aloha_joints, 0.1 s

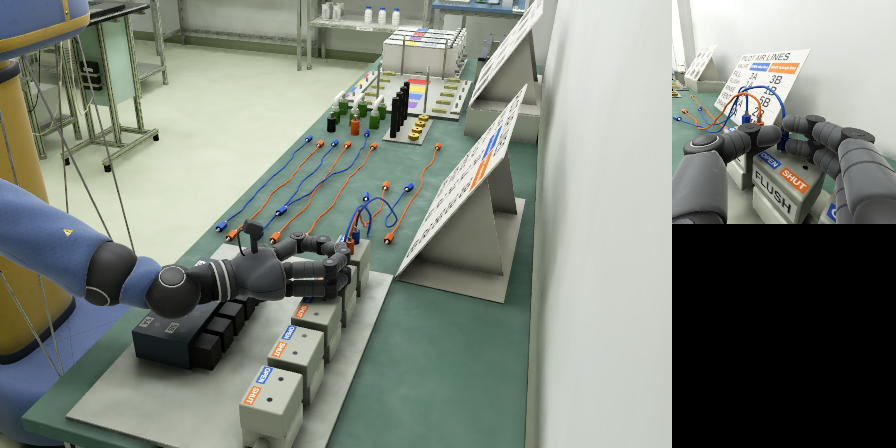R joints 42 54 -69 67 17 35 157, 988 -452 114, 77 64 -1, 64 -77 5, 2, tips 0 -15 160, 15 7 162, -15 13 161. Torso joints 849. Camera 1176 -1233 622, -22 84 -49, 97 26 2
[0.733, 0.942, -1.196, 1.164, 0.294, 0.602, 2.736, 0.01, 0.000, -0.015, 0.160, 0.015, 0.007, 0.162, -0.015, 0.013, 0.161, 0.849]

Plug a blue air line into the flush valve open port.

[0.730, 0.938, -1.197, 1.159, 0.295, 0.605, 2.736, 0.00, 0.000, 0.003, 0.147, 0.015, -0.009, 0.151, -0.015, -0.003, 0.152, 0.849]
